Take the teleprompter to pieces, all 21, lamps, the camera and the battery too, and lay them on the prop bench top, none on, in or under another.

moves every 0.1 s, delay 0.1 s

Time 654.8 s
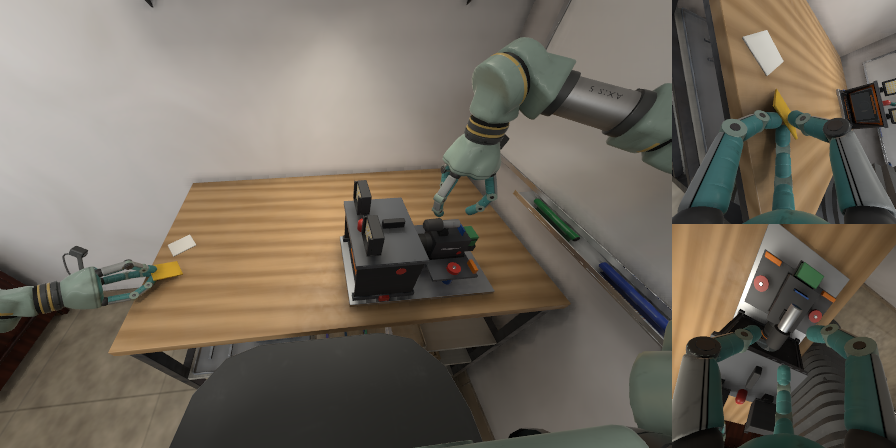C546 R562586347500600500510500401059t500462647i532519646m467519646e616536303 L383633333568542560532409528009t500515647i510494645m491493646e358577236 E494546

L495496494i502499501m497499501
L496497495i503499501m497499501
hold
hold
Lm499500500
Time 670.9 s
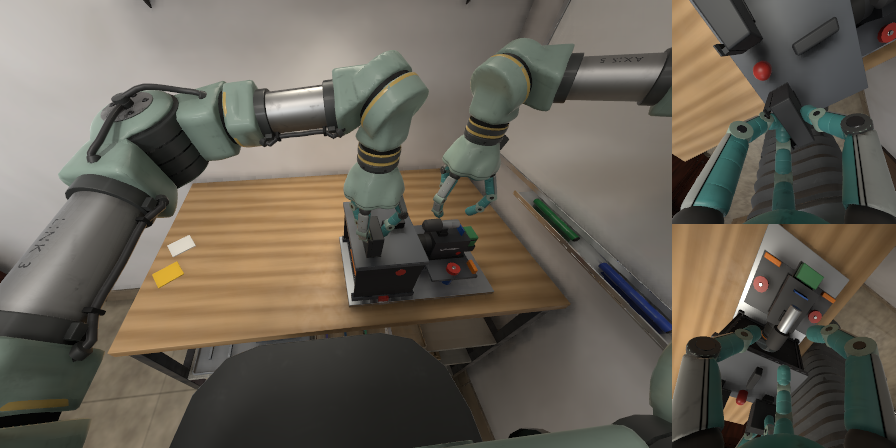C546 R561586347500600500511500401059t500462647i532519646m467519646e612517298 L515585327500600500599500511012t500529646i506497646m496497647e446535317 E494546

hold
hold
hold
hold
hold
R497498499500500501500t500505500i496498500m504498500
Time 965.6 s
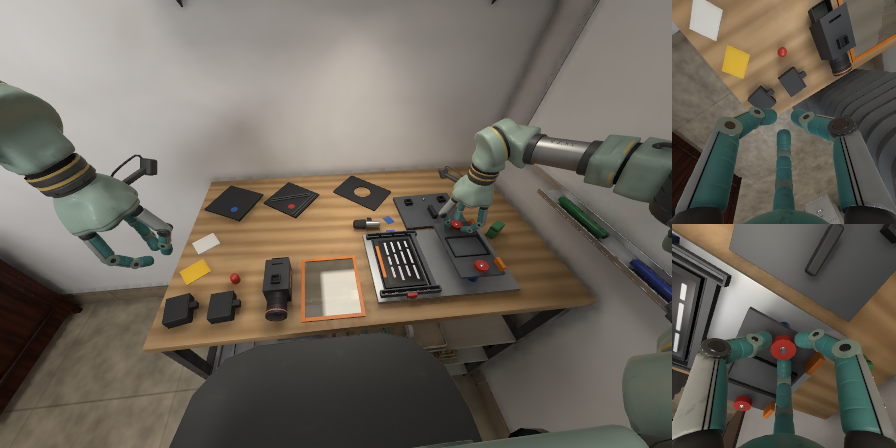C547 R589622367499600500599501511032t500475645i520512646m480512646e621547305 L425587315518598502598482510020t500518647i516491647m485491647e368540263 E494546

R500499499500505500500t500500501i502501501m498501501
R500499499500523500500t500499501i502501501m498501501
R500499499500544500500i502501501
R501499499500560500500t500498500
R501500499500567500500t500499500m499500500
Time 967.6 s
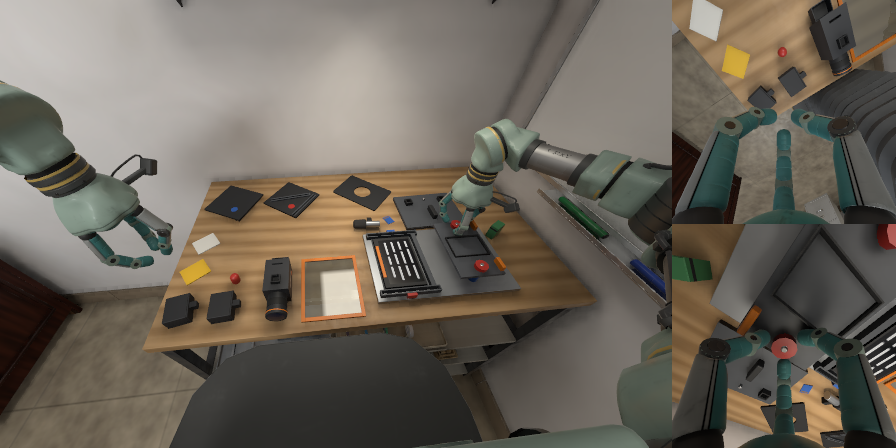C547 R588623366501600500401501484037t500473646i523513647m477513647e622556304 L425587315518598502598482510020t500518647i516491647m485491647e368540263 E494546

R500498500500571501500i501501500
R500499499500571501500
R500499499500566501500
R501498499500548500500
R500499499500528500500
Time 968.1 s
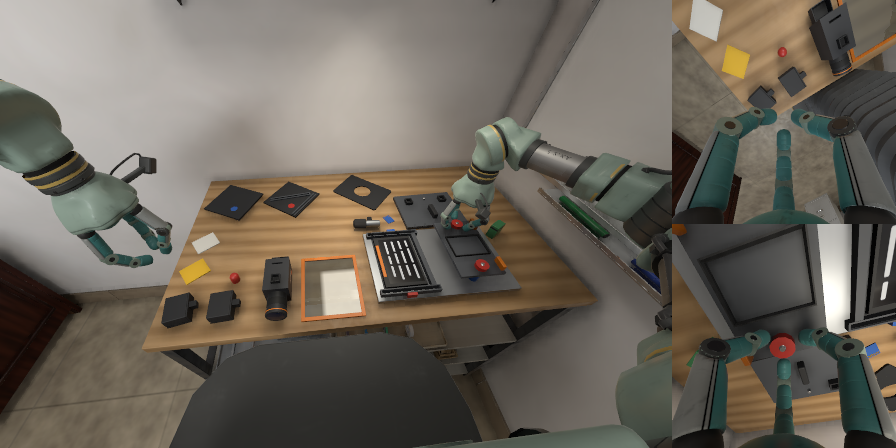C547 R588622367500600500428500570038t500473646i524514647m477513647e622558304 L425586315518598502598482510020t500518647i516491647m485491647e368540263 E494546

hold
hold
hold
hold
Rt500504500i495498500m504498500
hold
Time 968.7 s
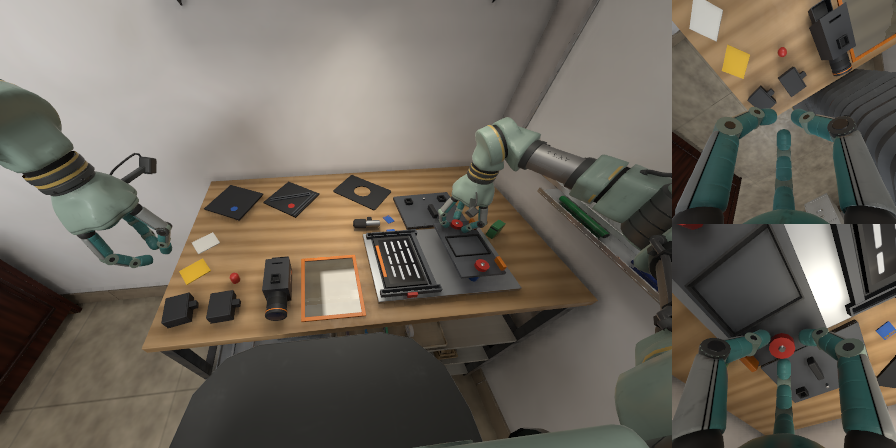C547 R588622367500600500441500581038t500473646i524514647m477513647e622559304 L425586315518598502598482510020t500518647i516491647m485491647e368540263 E494546

Rt500504500i495497500m504497500
Rt500499500i496497500m504497500
Rt500499500i496497500m504497500
Ri495497500m505498500
Ri499500500m501500500
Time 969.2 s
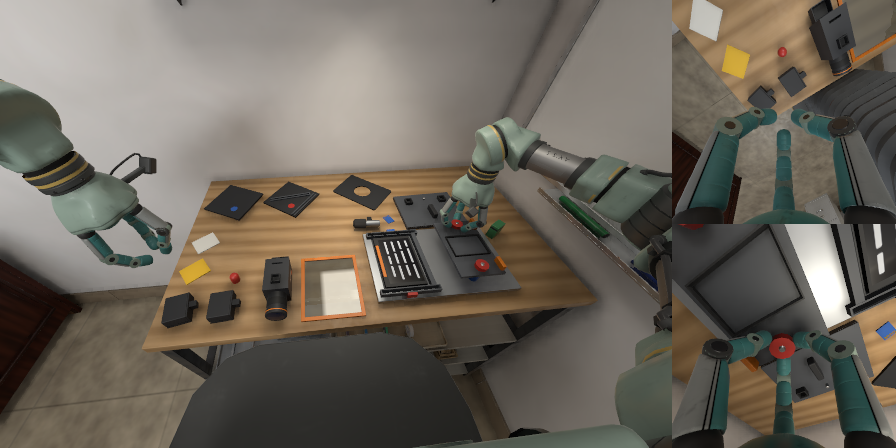C547 R588622367500600500441500580027t500475647i517510647m483509647e622559304 L425586315518598502598482510020t500518647i516491647m485491647e368540263 E494546

Rt500504499i495497497m505497497
Rt500508497i490495494m510495494
Rt500510496i487493493m513493493
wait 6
R500498499500495500500
R501498498500476500500
R501498498500454500500
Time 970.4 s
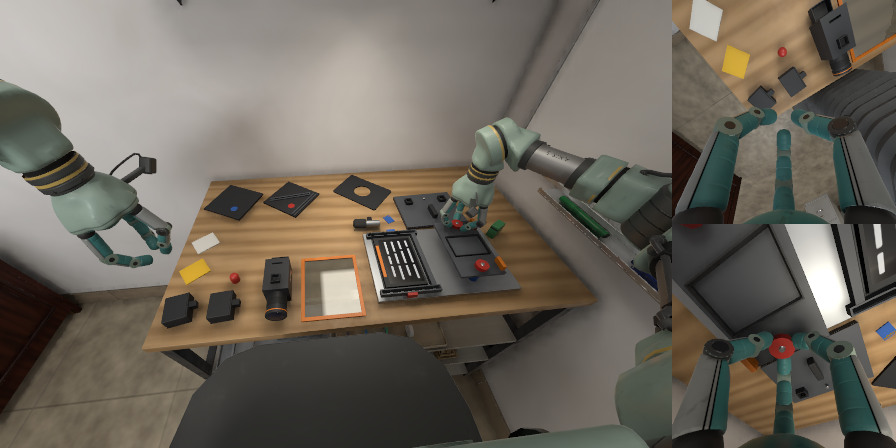C547 R588622367500600500440500580023t500477646i516509646m485509646e622559304 L425586315518598502598482510020t500518647i516491647m485491647e368540263 E494546

R501498498500437500500
R501498499501429500500
R501498499501426500500
R501498499501424500500
R502498500501424499500
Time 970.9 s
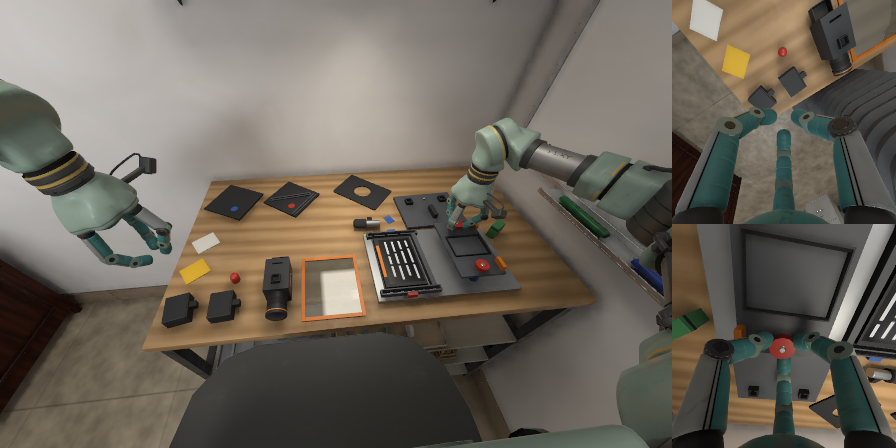C547 R588622366500600500402500518023t500478646i515510646m484509646e622557304 L425586315518598502598482510020t500518647i516491647m485491647e368540263 E494546

R502498500501424499500i489491494
R502498501501424499500
R502499501501424500500
R501499501501424500500
R501499501501424500500
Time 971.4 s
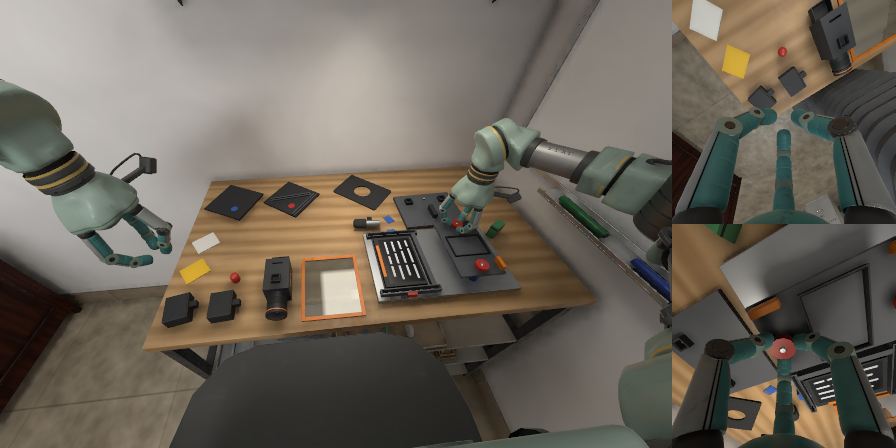C547 R588622366500600500432500426023t500478645i515511646m485510646e622554304 L425586315518598502598482510020t500518647i516491647m485491647e368540263 E494546

R501499501501424500500i490490494e496489503
R501498501501424500500
R501499501501424500500
R501499501501424500500
R500499501501424500500
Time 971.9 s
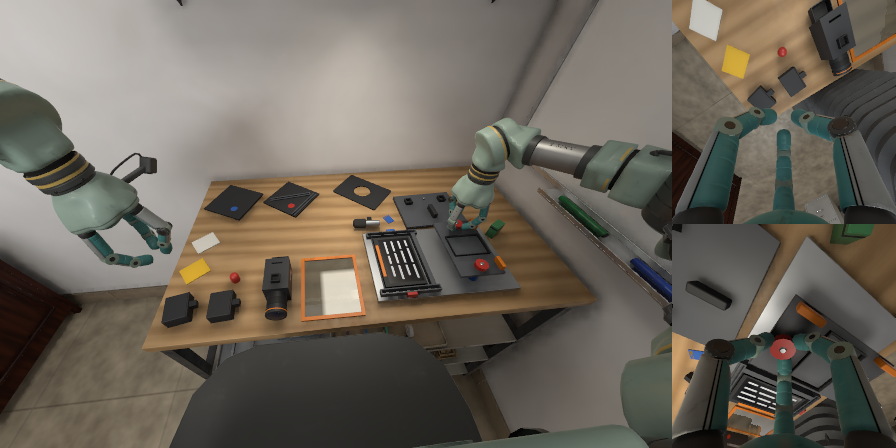C547 R589622366499600500526500403023t500479645i515511646m484510646e621550305 L425586316518598502598482510020t500518647i516491647m485491647e368540263 E494546

R500499501501424500500
R499499501501424500500
R499499501501424500500
R498498501501424500500
R498498500501424500500i491489494m512494494
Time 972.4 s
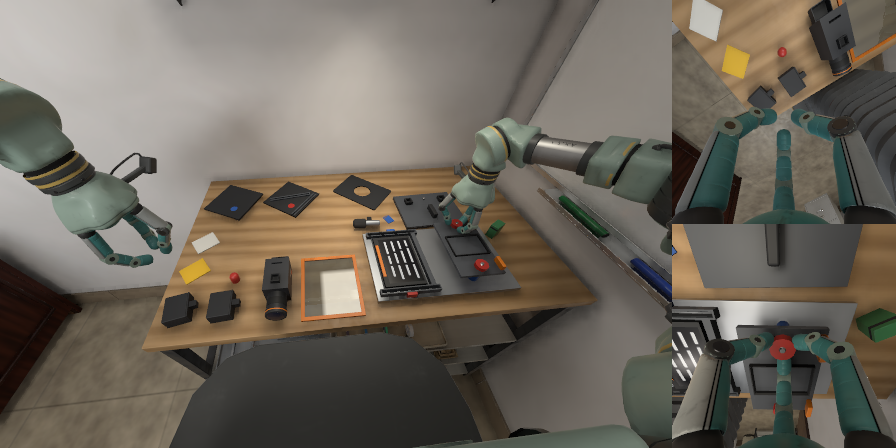C547 R590622366499600500595501470023t500479645i515511646m484509646e621547305 L425586316518598502598482510020t500518647i516491647m485491647e368540263 E494546

R498498500501424500500
R497498500500424500500
R498498500500424500500
R498498500500429500500
R498498499500448500500
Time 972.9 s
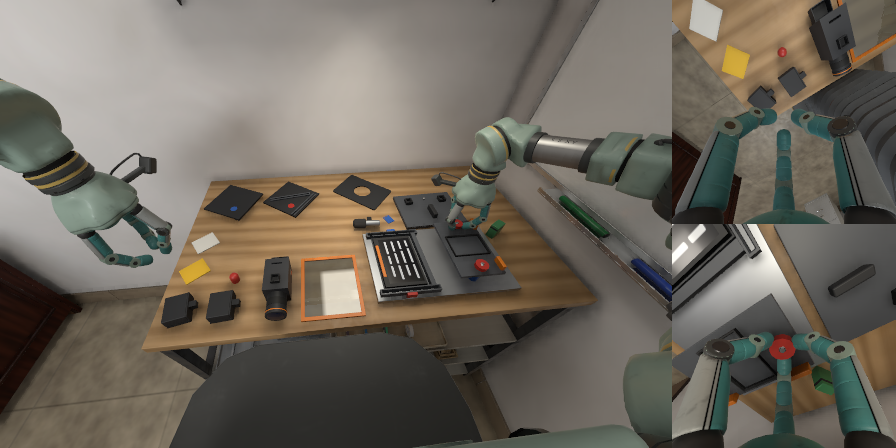C547 R589622367500600500576500565023t500478645i515510646m484510646e620545305 L425586315518598502598482510020t500518647i516491647m485491647e368540263 E494546

R498497498
R498497498
hold
hold
hold
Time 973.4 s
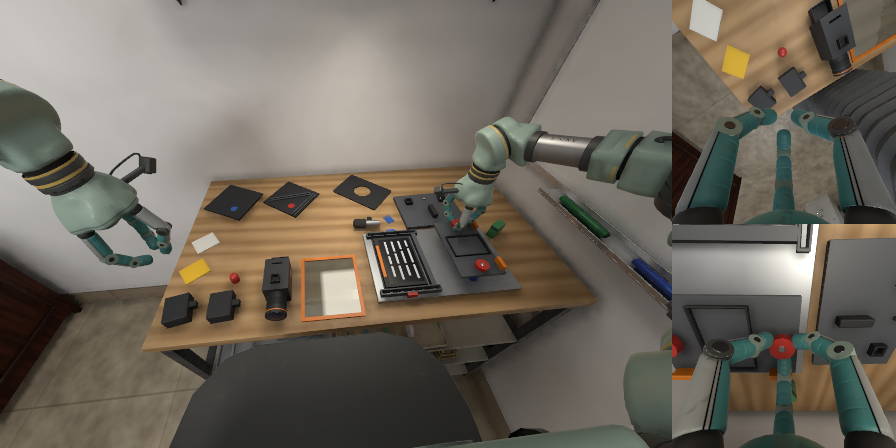C547 R589622367500600500540500592023t500478646i515509646m484509646e620544305 L425586315518598502598482510020t500518647i516491647m485491647e368540263 E494546

Ri491491495
R498498498t500504499i495496498m506497498
R499499498t500499500i501500500m499500500
Rt500498500i501501500m499501500
R499500498500504501500t500497500i503501500m498501500
R499499498500522501500t500496500i503501500m498501500
R500499499500544500500t500499500
R500498499500562500500t500501500m498500500
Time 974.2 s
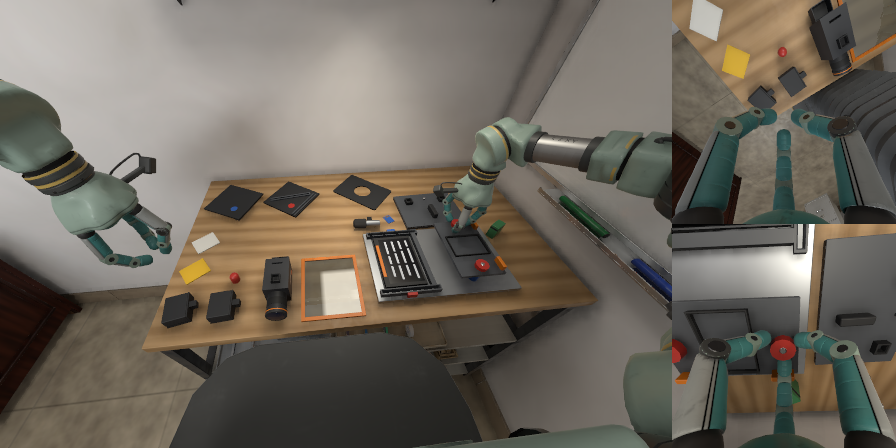C547 R589622367499600500549501587031t500474646i519512646m481512647e620544305 L425586315518598502598482510020t500518647i516491647m485491647e368540263 E494546

R500498500500571500500m499500499
R500498500500574500500t500500501i503501500m497502500
R500498499500575500500i504501500m497502500e498503502
R500498499500575500500t500499500i503501500
R500497499500575500500t500499500
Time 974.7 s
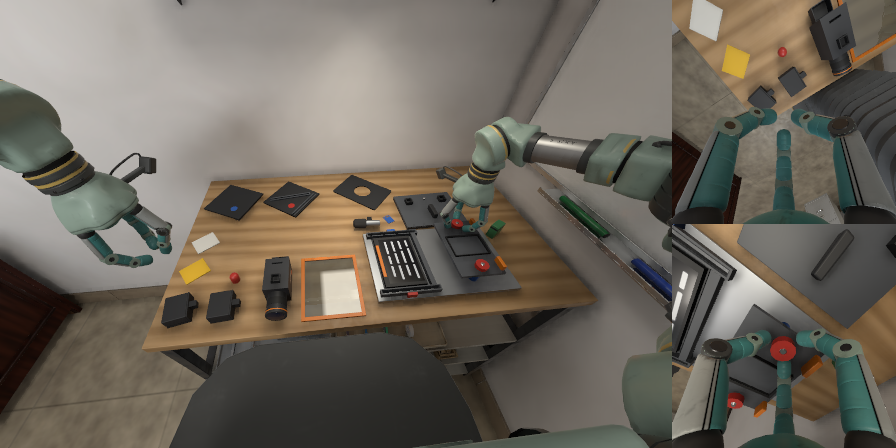C547 R589622367499600500599501512035t500474647i522513647m478513646e621546305 L425586315518598502598482510020t500518647i516491647m485491647e368540263 E494546

R500498499500575500500
R500498499500576500500t500499500
R500499499500576500500
R500499499500576500500
R500499499500575500500
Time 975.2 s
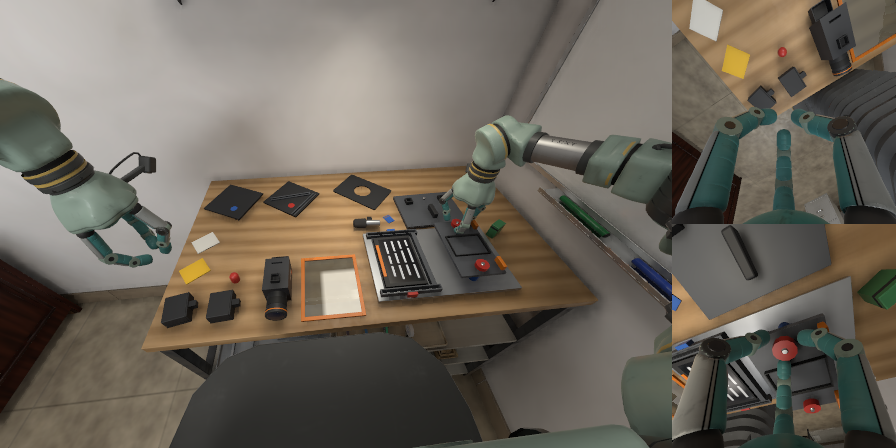C547 R589621366500600501563501422037t500473646i523513647m477513646e621548305 L425586315518598502598482510020t500518647i516491647m485491647e368540263 E494546

R500498498500575500500
R500498498500575500500
R500499498500576500500
R500499499500576500500
R500499499500575500500
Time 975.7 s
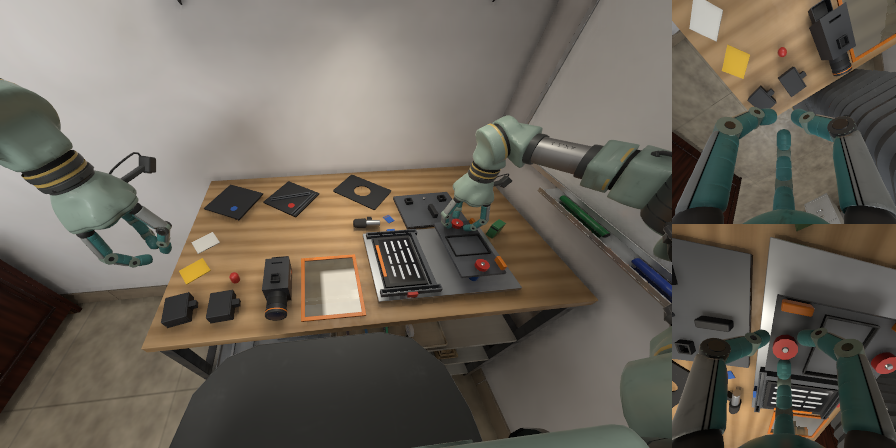C547 R589621366500600501468501405037t500473646i523513647m477513646e622551304 L425586315518598502598482510020t500518647i516491647m485491647e368540263 E494546

R500499499500575500500
R500499499500575500500
R500499499500575500500
R500499499500575500500
R500499499500576500500
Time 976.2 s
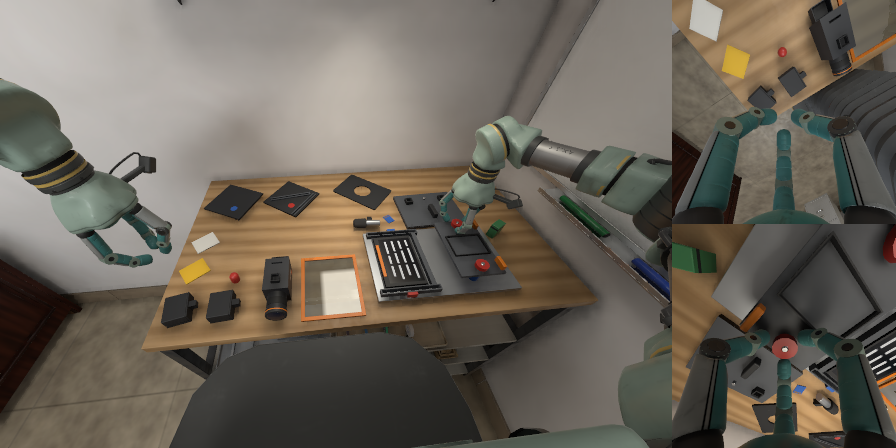C547 R588621366501600500403501476037t500473646i523513647m477513646e622554304 L425586315518598502598482510020t500518647i516491647m485491647e368540263 E494546

R500499499500576500500
R500499499500576500500e498507501
R500499499500572500500
R499498499500553501500
hold
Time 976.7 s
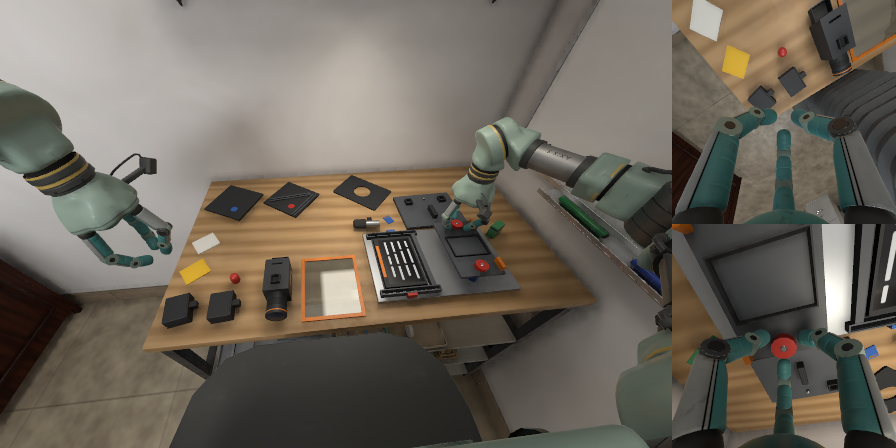C547 R588622367500600500427501568037t500473646i523513647m477514646e622558304 L425587315518598502598482510020t500518647i516491647m485491647e368540263 E494546

R500499499500513500500
hold
hold
hold
Rt500504500i496498500m503498500
Rt500505500m504497500
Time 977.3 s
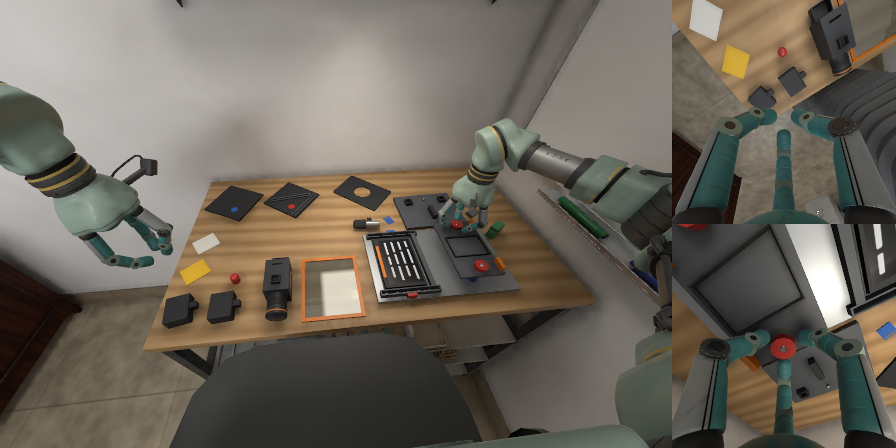C547 R589622367500600499441501581037t500473646i523513647m477514646e622559304 L425587315518598502598482510020t500518647i516491647m485491647e368540263 E494546

Rt500505500i496498500
Rt500505500i496497500m504498500
Rt500499500i496497500m504498500
Rt500499500i500500499m504498500
Ri500500499m504497500
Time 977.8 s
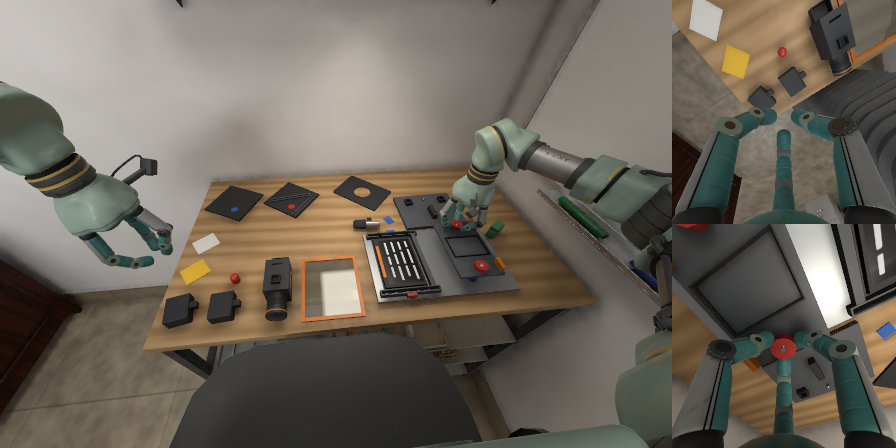C547 R588622367500600499441501581027t500477647i518511647m483510647e622559304 L425587315518598502598482510020t500518647i516491647m485491647e368540263 E494546

Rt500504499i496497498m503498499
Rt500507498i491495497m506496497
Rt500507497i490494496m507496496
Rt500508497i490494496m508496495
hold
R500498499501496500500
R500498499501478500500
R500497499501456500500
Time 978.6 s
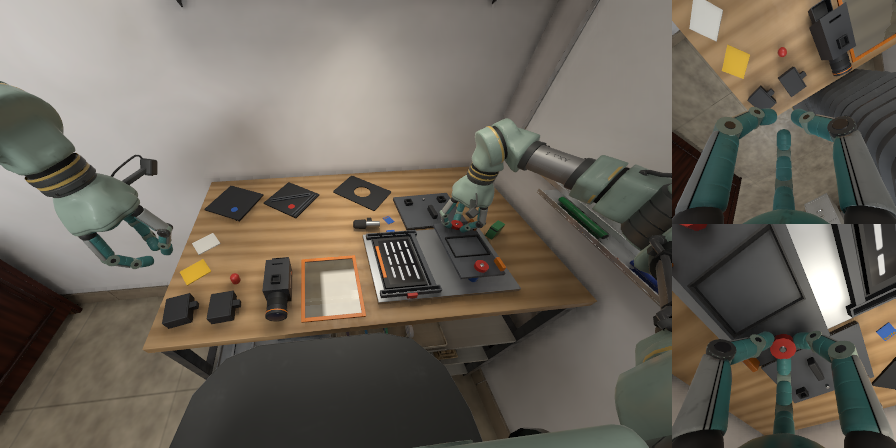C547 R588622367500600500439500579024t500478646i517511646m484509646e622559304 L425587315518598502598482510020t500518647i516491647m485491647e368540263 E494546

R500498499500438500500
R500498499500429500500
R500498499500426500500
R501498499501425500500i489492495m509494496
R501498499501424500500t500508497i488491494m510494495
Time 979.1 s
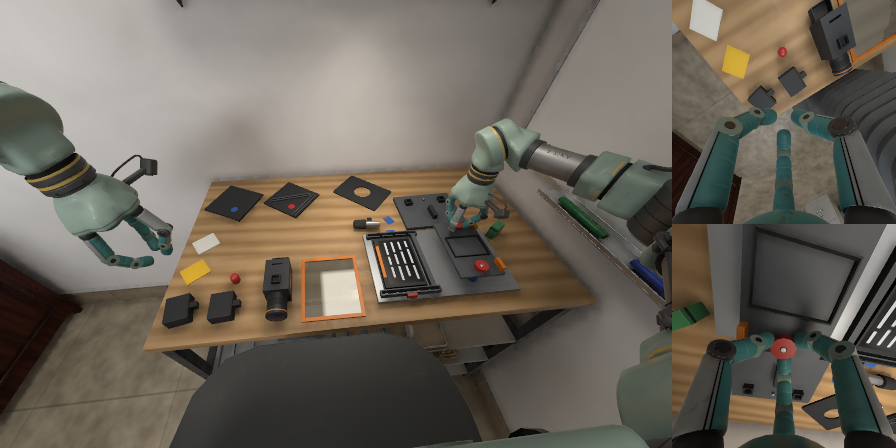C547 R588622366500600500400500510024t500479646i517511647m484509646e622557304 L425587315518598502598482510020t500518647i516491647m485491647e368540263 E494546

R501498499501424500500t500509496i487491493m511493494
R501498500501424500500t500509496i487490493
R501499500501425499500
R501498500501425499500
R501498500501425499500
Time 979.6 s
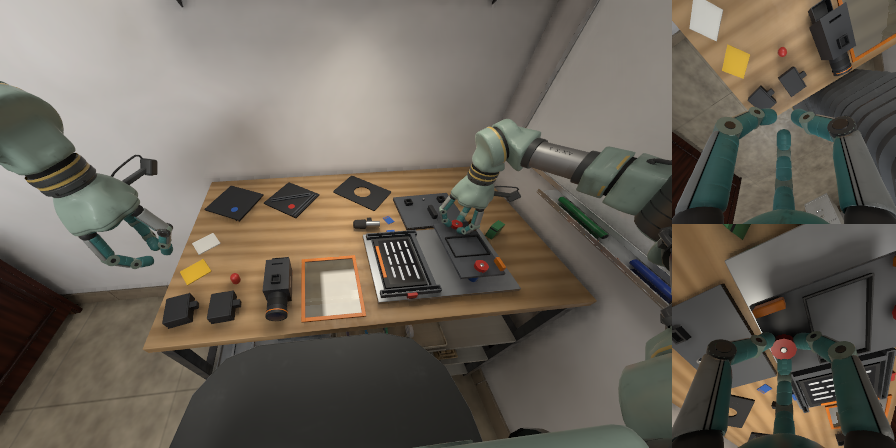C547 R589622366500600500439500421024t500480646i517511647m484510646e622554304 L425587315518598502598482510020t500518647i516491647m485491647e368540263 E494546

R501498500501424500500
R501499500500424500500
R501499500500424500500
R501499500501424500500
R501499501501425500500
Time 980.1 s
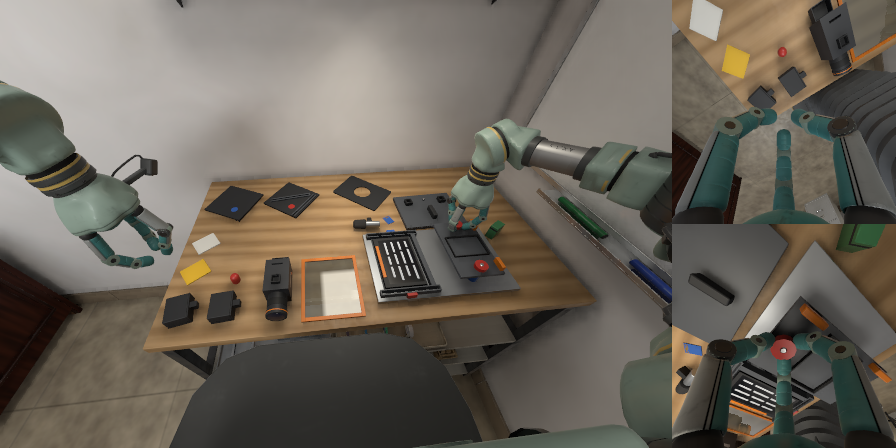C547 R589622366500600500534500406024t500479646i516511646m484510646e622551305 L425587315518598502598482510020t500518647i516491647m485491647e368540263 E494546

R500499501501425500500
R500499501501425500500
R499499501501424500500m512494495
R498499501500424500500
R498499501500424500500
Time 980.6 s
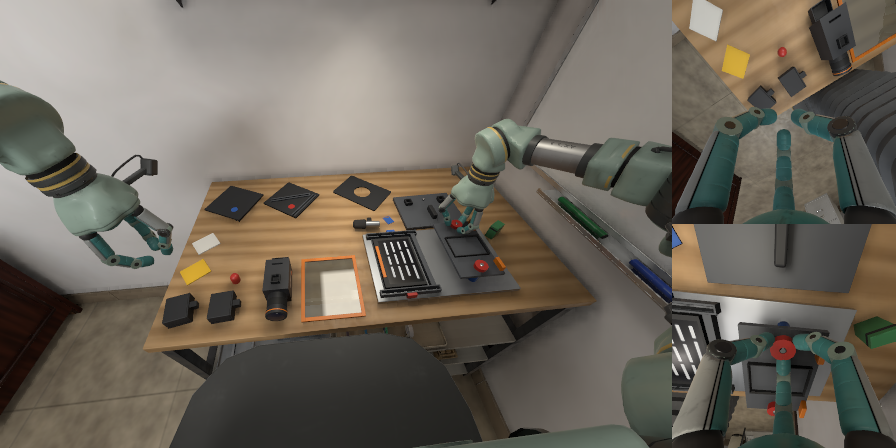C547 R590622366499600501598501478024t500479646i515511646m483509646e621548305 L425587315518598502598482510020t500518647i516491647m485491647e368540263 E494546

R498499500500424500500i489489494m513494494
R499499500501424500500e495492503
R499499499501424500500
R499499499501428500500
R498497499500447500500
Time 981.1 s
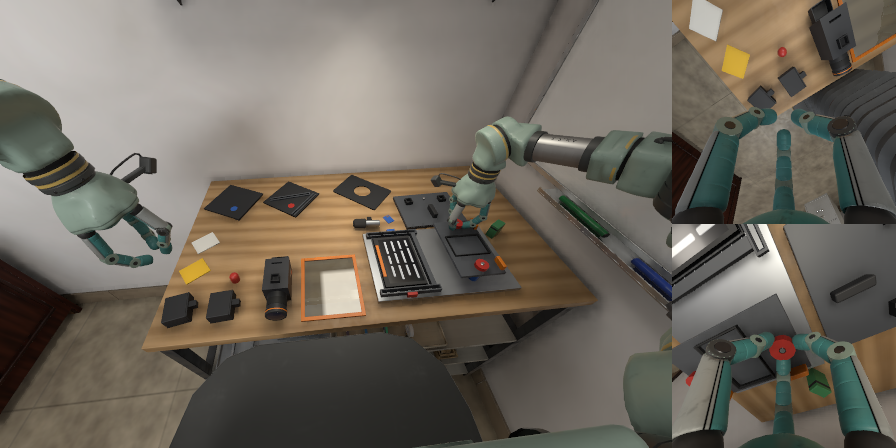C547 R589621367499600500570500571023t500479646i515511646m483509646e620545305 L425586315518598502598482510020t500518647i516491647m485491647e368540263 E494546

R499496499500469500500
hold
hold
hold
hold
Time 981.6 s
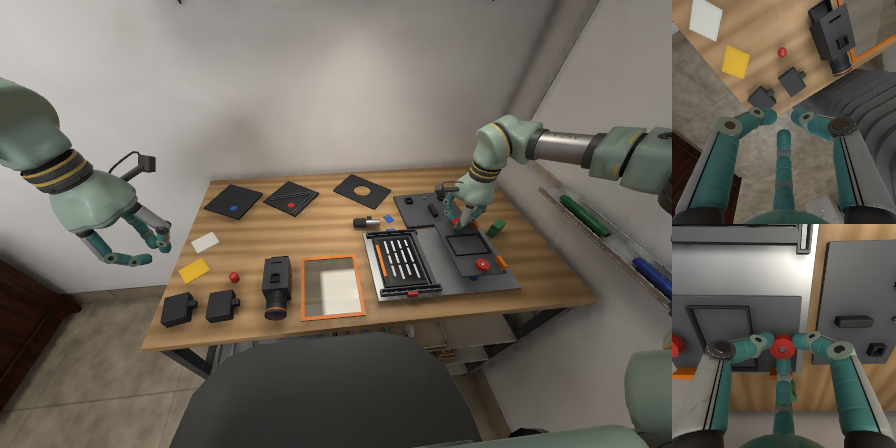C546 R583619370499600500541500591023t500479646i516510647m484509646e613541307 L419584319518598502598482510020t500518647i516491647m485491647e361538267 E494546

hold
R498498499t500505498i494495497m507498497
Rt500500499i499500500m501500500
R498499499t500499500i501501500m499501500
R499499499500503500500t500497500i503501500m498501500
R499499499500522500500t500496500i504501499m498502499
R500499499500544500500t500496500i506503500m496503499
R500499499499562500500t500498500i505502500m495503500
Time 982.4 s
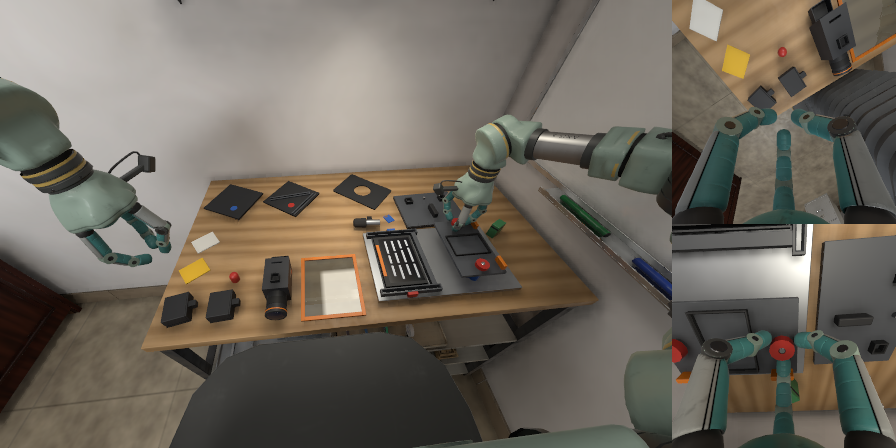C546 R582619370499600500550500587032t500474646i519512646m480511646e613542308 L419584319518598502598482510020t500518647i516491647m485491647e361538267 E494546

R501499498499571500500
R501499498500574500500m499501500
R501499498500575500500
R500499498500575500500
R500499499500575500500
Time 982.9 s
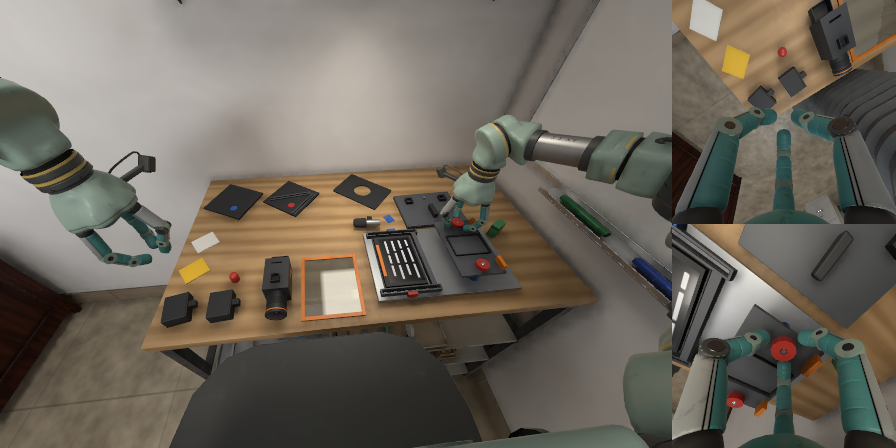C546 R583619369499600500599501511038t500473646i523514647m477514646e614544308 L419584319518598502598482510020t500518647i516491647m485491647e361538267 E494546

R500499499500575500500
R500498499500576500500
R500498499500576500500
R500498498500576500500
R501499498500575500500
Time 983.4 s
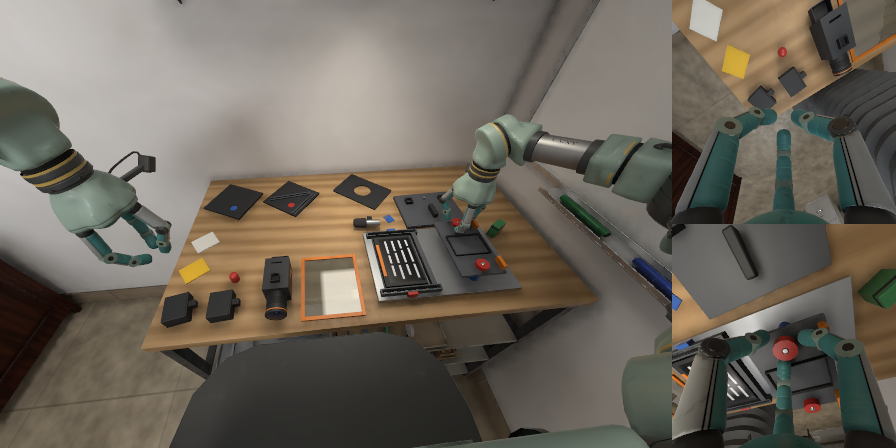C546 R583619369500600500563501422038t500473646i523514647m477514646e614546307 L419584319518598502598482510020t500518647i516491647m485491647e361538267 E494546

R501499498500575500500
R500499499500575500500e499505501
R500499499500575500500
R500499500500575500500
R500500499500576500500
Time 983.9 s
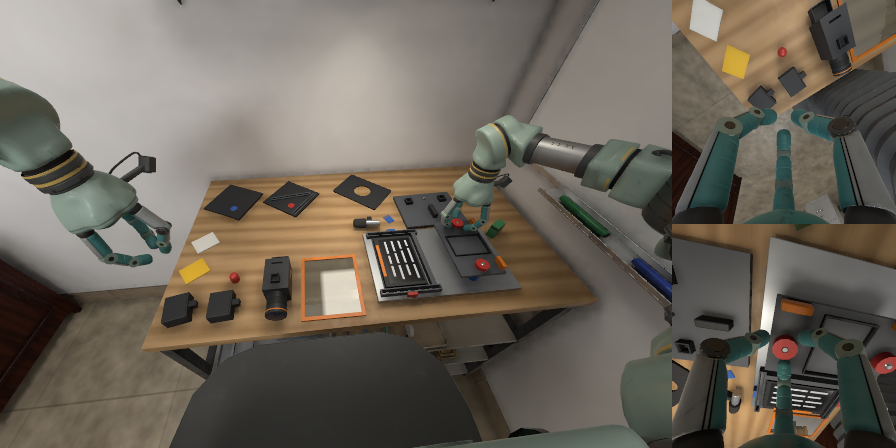C547 R589621366500600501468501405038t500473646i523514647m477514646e622550304 L425586315518598502598482510020t500518647i516491647m485491647e368540263 E494546

R500499499500576500500
R500499499500576500500
R500499499500575500500
R500498499500575500500
R500498499500575500500
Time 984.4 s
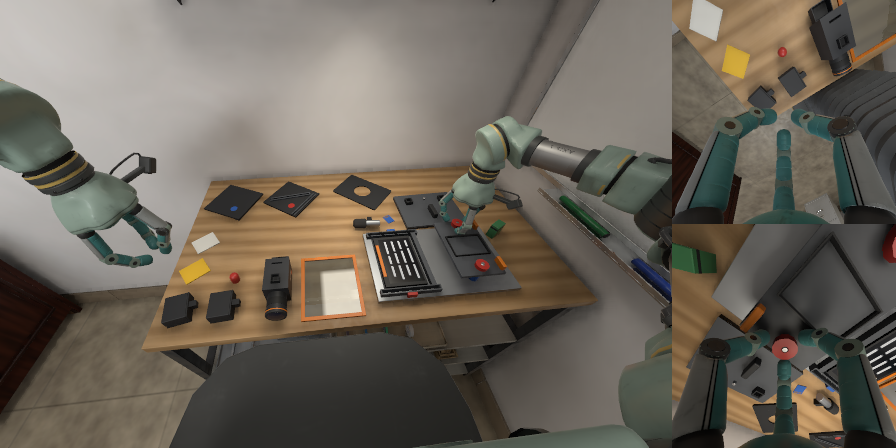C547 R588621366500600500403500476038t500473646i523514647m477514646e622554304 L425586315518598502598482510020t500518647i516491647m485491647e368540263 E494546

R500498499500575500500
R500498499500575500500
R500498499500572500500
R500499499500553500500
R500499499500532501500
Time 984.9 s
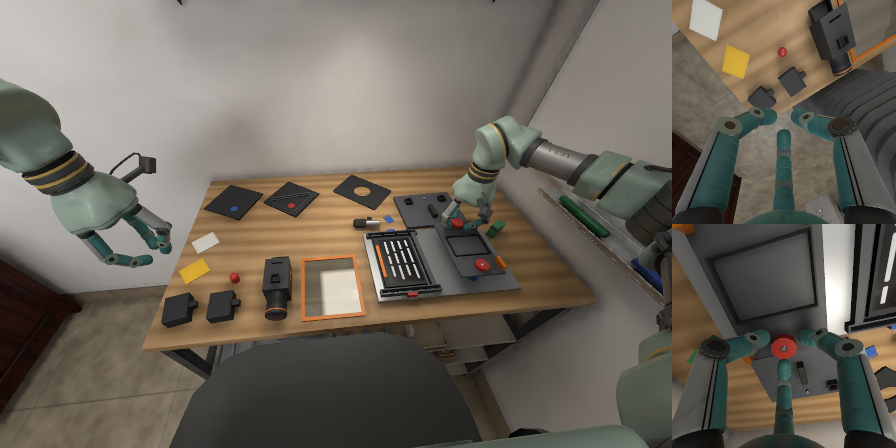C547 R588621367500600500427501568038t500473646i523514647m477514646e622557304 L425586315518598502598482510020t500518647i516491647m485491647e368540263 E494546

hold
hold
hold
hold
Rt500504500i496498500m503498500
Ri496497500
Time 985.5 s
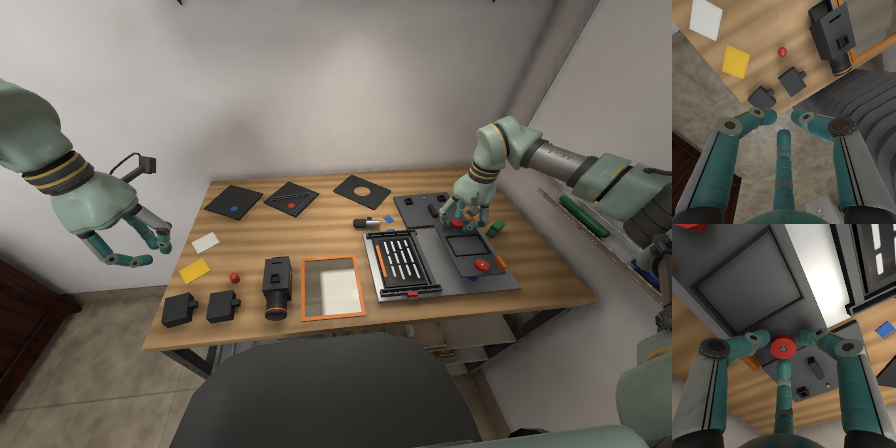C547 R589621367500600499441500581038t500473646i523514647m477514646e622559304 L425586315518598502598482510020t500518647i516491647m485491647e368540263 E494546

Rt500504500i496497500m503498500
Rt500504500i496497500m504498500
Rt500499500i495498500m504498500
Rt500499500i495498500m504498500
Ri500500499m504498501
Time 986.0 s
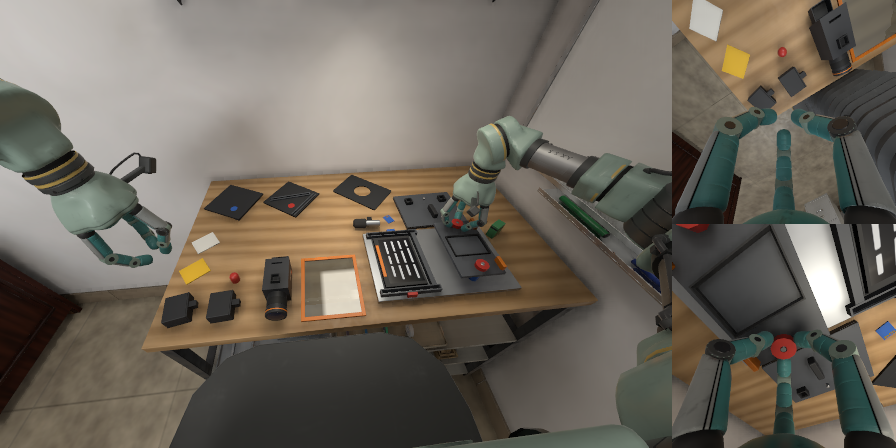C547 R589621367500600499441500581028t500477647i518510647m482511646e622559304 L425586315518598502598482510020t500518647i516491647m485491647e368540263 E494546

Ri498499499m500499500
Rt500505499i493496497m504497498
Rt500508497i488494495m508495495
Rt500506498i490495496m507496496
Rt500506497i490494495m508496496
R500498499500496499500
R500498499501477499500
R500498499501456500500t500506498e498491502
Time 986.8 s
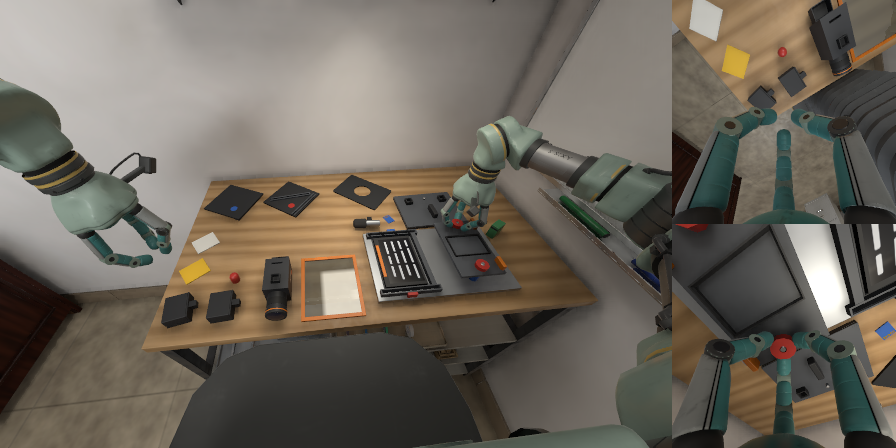C547 R588621367500600499440500580024t500478646i517509647m484509646e622559304 L425586315518598502598482510020t500518647i516491647m485491647e368540263 E494546

R500498499501438500500 Le501501502
R501499499500429500500e497489503
R500499499500426500500 Le501504502
R500499500500425499500t500507497i489492494m510497495e496489504
R500500500501425500500t500508497i487491494m512496495
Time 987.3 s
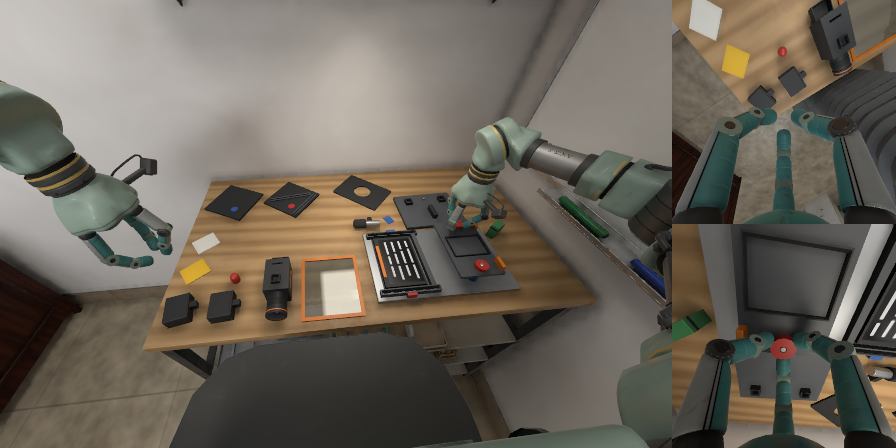C547 R588622366500600500402500519024t500478646i517510647m483509646e622556304 L425587315518598502598482510020t500518647i516491647m485491647e368540263 E494546

R501499500501425500500i487491493m512496495
R501499500501424500500
R501499500501424500500
R501499500501424499500
R500499500501424500500
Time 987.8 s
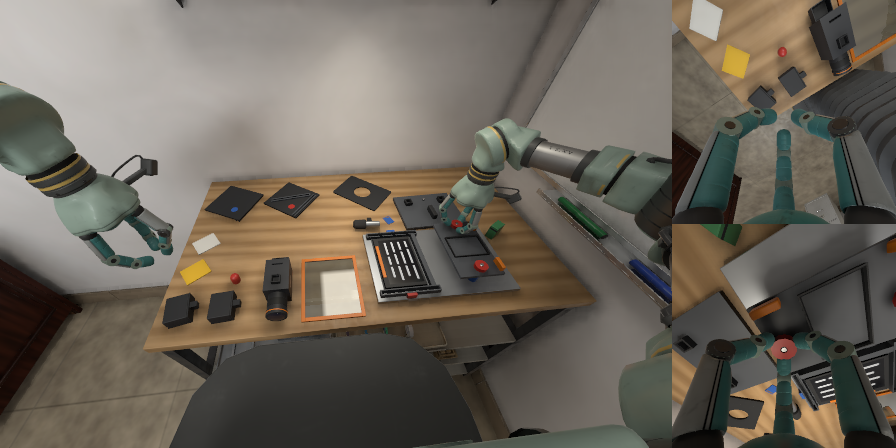C547 R588622366500600500431500428024t500479646i517511647m484510646e622553305 L425587315518598502598482510020t500518647i516491647m485491647e368540263 E494546

R500499500501425500500
R500499500500425500500
R500499501501425500500
R500499501501424500500
R500499501501424500500
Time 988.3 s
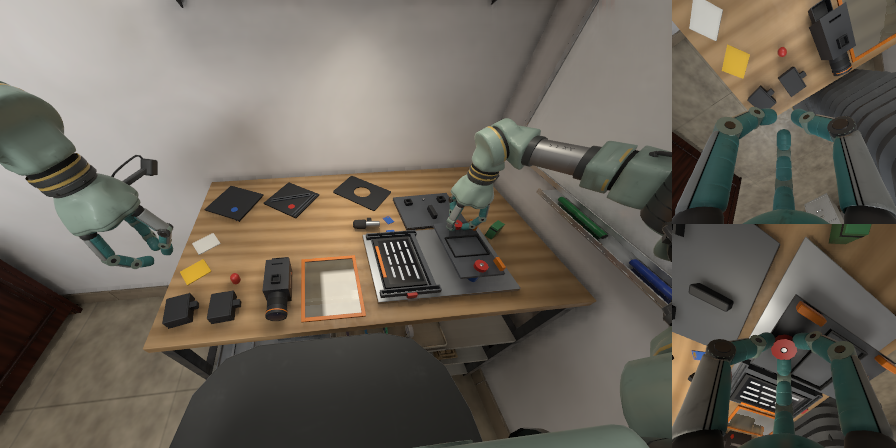C547 R589622366499600500524500403024t500480646i516511647m483510646e621550305 L425587315518598502598482510020t500518647i516491647m485491647e368540263 E494546

R500499501501424500500
R500499501501424500500
R500499501501424500500i488489493m513496494
R500499501501424500500
R500499501501424500500
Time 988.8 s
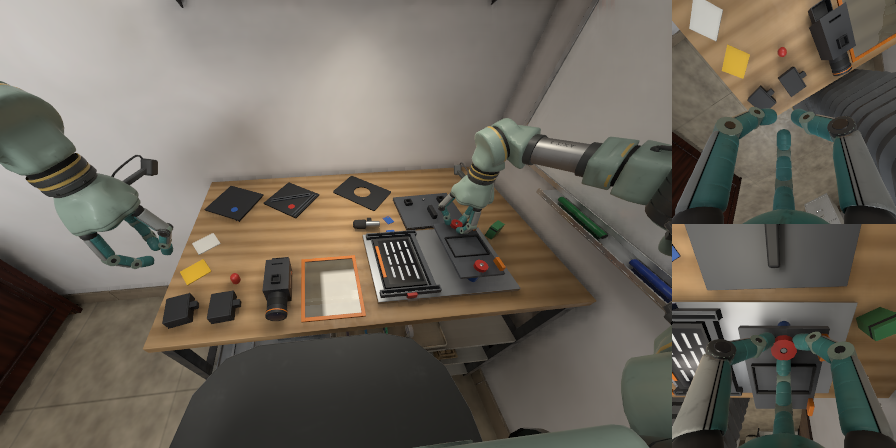C547 R589622366499600500595501469024t500479646i516511646m483510646e621548305 L425587315518598502598482510020t500518647i516491647m485491647e368540263 E494546

R499499501501425500500
R499498501501425500500
R499499500501425500500m514498495
R499499500500428500500
R500498500500446500500m515498494
